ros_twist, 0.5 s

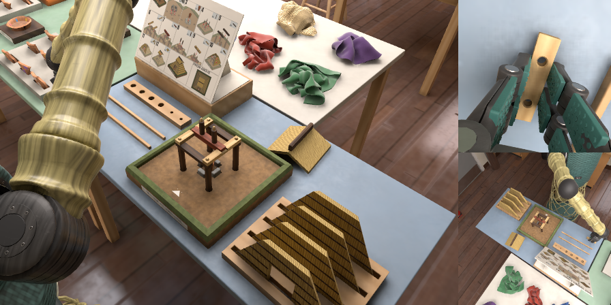R 713 161 -14, 0 0 -100, 83 -55 0, 19. Base. Camera -172 -583 877, 68 16 -72, 24 -97 0

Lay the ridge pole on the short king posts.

twist: {linear: {x: -0.006, y: -0.022, z: 0.071}, angular: {x: 0.00, y: 0.00, z: 0.00}}
gripper: {position: 0.011}
cmd_vel: {linear: {x: 0.000, y: 0.000}, angular: {z: 0.000}}
